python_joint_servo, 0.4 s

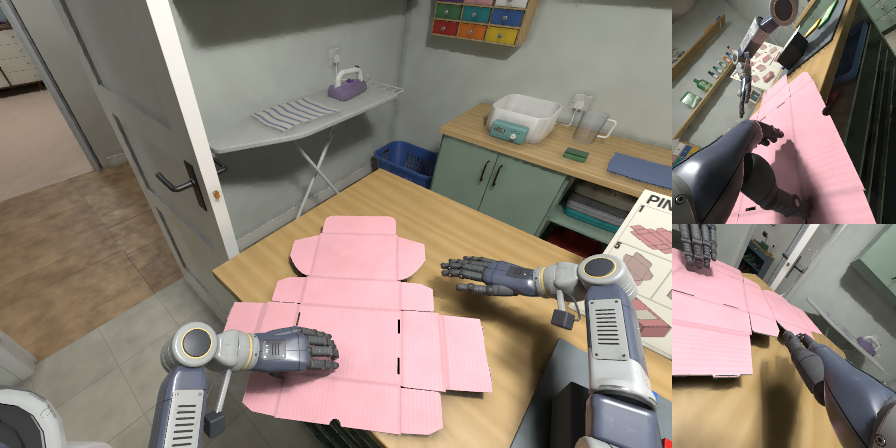R joints 21 46 -12 52 57 -85 -75, 609 -190 896, 8 20 -98, 41 89 22, 30, tips 55 104 74, 27 143 97, 4 153 102, -17 145 98, -40 123 85. L joints 13 -7 8 111 54 -89 -90, 383 150 870, 33 -17 -93, -29 92 -28, 96, tips 17 10 123, 21 -106 124, 4 -106 125, -13 -107 121, -29 -104 102. Torso joints 619. Base. Head 14 40. Camera 115 20 1489, 74 18 -65, 24 -97 0
right.servo_j([0.363, 0.801, -0.216, 0.911, 0.997, -1.480, -1.316])
right.gripper.move(0.030)
right.move_thumb(0.055, 0.104, 0.074)
right.move_index(0.027, 0.143, 0.097)
right.move_middle(0.004, 0.153, 0.102)
right.move_ring(-0.017, 0.145, 0.098)
right.move_little(-0.040, 0.123, 0.085)
left.servo_j([0.235, -0.121, 0.133, 1.935, 0.946, -1.551, -1.566])
left.gripper.move(0.096)
left.move_thumb(0.017, 0.010, 0.123)
left.move_index(0.021, -0.106, 0.124)
left.move_middle(0.004, -0.106, 0.125)
left.move_ring(-0.013, -0.107, 0.121)
left.move_little(-0.029, -0.104, 0.102)
torso.move(0.619)
base.move(0.000, 0.000, 0.000)
head.move(0.244, 0.702)

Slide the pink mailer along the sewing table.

right.servo_j([0.314, 0.810, -0.179, 0.718, 1.029, -1.309, -1.426])
right.move_thumb(0.055, 0.103, 0.075)
right.move_index(0.027, 0.144, 0.097)
left.servo_j([0.236, -0.122, 0.133, 1.930, 0.953, -1.549, -1.570])
left.move_thumb(0.019, 0.008, 0.123)
left.move_little(-0.028, -0.104, 0.103)
